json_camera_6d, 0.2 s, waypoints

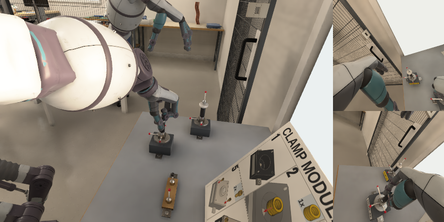R -14 42 672, -3 86 52, 81 -28 52, 0, tips 11 46 153, 34 69 155, 9 56 88. L 11 -240 712, -3 86 52, -97 10 -22, 119, tips 21 14 152, 30 -130 154, 6 -130 154. Base. Camera 496, 3 -86 -52
{"right": {"position": [-0.014, 0.042, 0.672], "rotation": [-0.587, -0.433, 0.684, 0.809, -0.281, 0.517], "gripper": 0.000, "thumb": [0.011, 0.046, 0.153], "index": [0.034, 0.069, 0.155], "middle": [0.009, 0.056, 0.088]}, "left": {"position": [0.011, -0.240, 0.712], "rotation": [0.240, 0.508, -0.827, -0.970, 0.096, -0.223], "gripper": 0.119, "thumb": [0.021, 0.014, 0.152], "index": [0.030, -0.130, 0.154], "middle": [0.006, -0.130, 0.154]}, "base": [0.000, 0.000, 0.000]}

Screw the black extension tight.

{"right": {"position": [-0.014, 0.042, 0.671], "rotation": [-0.587, -0.432, 0.685, 0.809, -0.279, 0.517], "gripper": 0.000, "thumb": [0.022, 0.051, 0.151], "index": [0.029, 0.064, 0.152], "middle": [0.009, 0.056, 0.088]}, "left": {"position": [0.011, -0.240, 0.712], "rotation": [0.240, 0.508, -0.827, -0.970, 0.097, -0.223], "gripper": 0.119, "thumb": [0.021, 0.014, 0.152], "index": [0.030, -0.130, 0.154], "middle": [0.006, -0.130, 0.154]}, "base": [0.000, 0.000, 0.000]}
